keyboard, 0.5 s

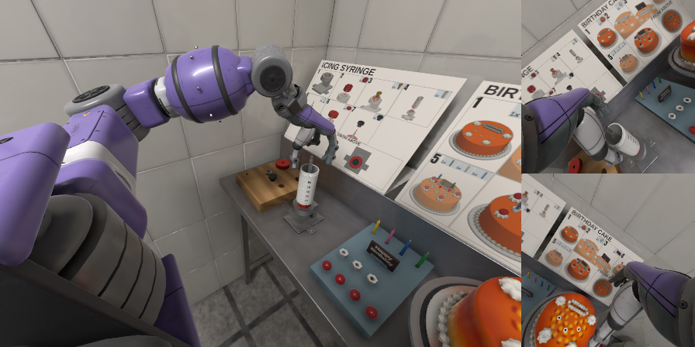R 360 72 37, 0 100 0, 85 0 53, 96, tips 15 -12 123, 21 106 124, 4 106 125, -13 107 122. L 120 248 399, 0 100 0, -94 0 -34, 71, tips 15 -4 124, 24 -90 126, 6 -90 126, -10 -40 66. Base. Head 58 35. Camera 457, 0 58 82, 100 0 0

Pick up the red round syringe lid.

L> a1 r21 w3 q1
